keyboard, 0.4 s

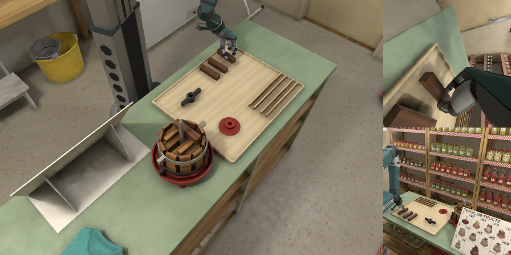R 176 947 1041, 13 81 -57, 87 19 46, 10, tips 15 29 124, 16 64 125, 7 43 64. Base. Camera 992, 0 83 56, 100 0 0

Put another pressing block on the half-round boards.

> a7 r61 s12 i2 e5 x10 middle 0 1 -1
